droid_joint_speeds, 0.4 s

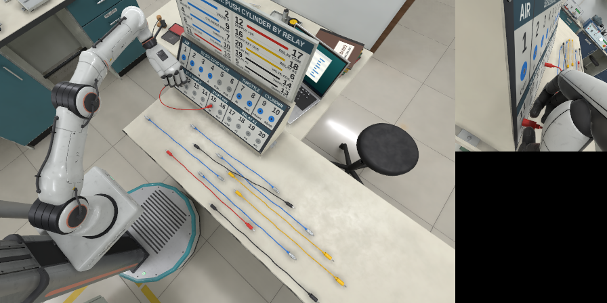R joints -27 60 42 -73 124 75, 714 203 72, -8 0 -100, -3 -100 0, 9, tips 24 45 155, 25 88 157, 8 61 105, -14 57 94, -30 56 84. Torso joints 474. Base. Camera 381 -460 892, 24 26 -93, 64 -76 -5

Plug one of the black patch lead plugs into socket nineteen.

[-0.01, -0.27, 0.21, -0.07, 0.10, -0.03, 0.94, 0.000, 0.000, 0.000, 0.000, 0.000, 0.000, 0.000, 0.000, 0.000, 0.000, 0.000, 0.000, 0.000, 0.000, 0.000, 0.000, 0.000, 0.000, 0.000]
